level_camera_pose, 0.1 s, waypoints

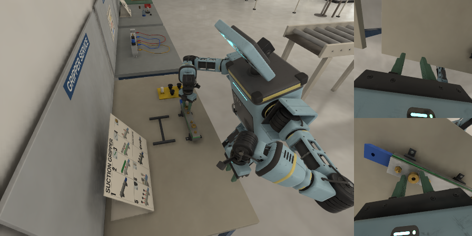R 73 782 897, 0 100 0, 77 0 -64, 35. L 236 688 360, 0 100 0, -24 0 97, 40. Base. Camera 877, 1 70 71, 100 -1 0
R518695474500600500577500436035 L559672340500600500476500597040 B500500500

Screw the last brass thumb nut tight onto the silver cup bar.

R518695474500600500598500480035
